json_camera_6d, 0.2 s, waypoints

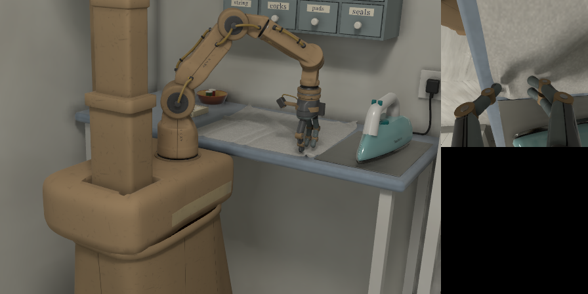R 223 -6 1548, -1 95 32, 53 -26 80, 36, tips 0 -26 122, 10 25 123, -10 25 123. Camera 472, 3 -95 -30
{"arm": {"position": [0.223, -0.006, 1.548], "rotation": [-0.847, -0.180, 0.501, 0.532, -0.263, 0.805], "gripper": 0.036, "thumb": [0.000, -0.026, 0.122], "index": [0.010, 0.025, 0.123], "middle": [-0.010, 0.025, 0.123]}}

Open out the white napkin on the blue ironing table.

{"arm": {"position": [0.222, -0.001, 1.550], "rotation": [-0.845, -0.181, 0.503, 0.534, -0.262, 0.804], "gripper": 0.036, "thumb": [0.000, -0.026, 0.122], "index": [0.010, 0.025, 0.123], "middle": [-0.010, 0.025, 0.123]}}
